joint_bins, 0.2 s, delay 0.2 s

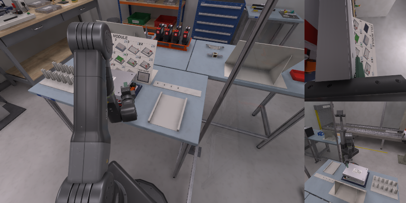R joints 50 57 114 -13 -80 89, 414 -448 114, 79 -61 -3, 6 3 100, 2. Torso joints 485. Base. Head -50 48. Camera -118 -63 667, 43 -51 -74, -77 -64 0

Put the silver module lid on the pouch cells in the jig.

128 136 126 128 122 127 0 128 128 128 128 128 128
